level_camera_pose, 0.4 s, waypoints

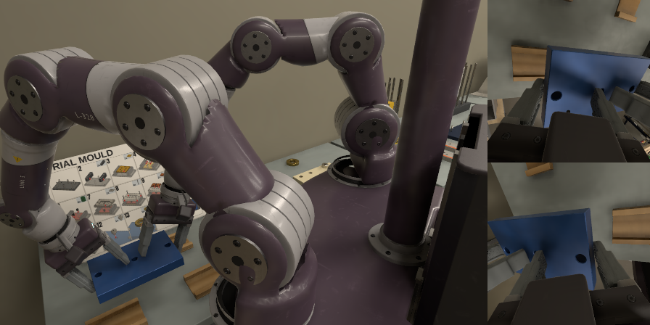R -214 491 576, -34 91 -22, 77 41 49, 73. L -314 493 510, 34 91 22, 77 -41 50, 73. Base. Camera 644, -2 44 90, 100 5 0
R447623394466591478577541549073 L421623378534591522577459550073 B500500500

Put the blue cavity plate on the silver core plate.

R445622393464591477576543549072 L423623378536591522576458549072 B496484500
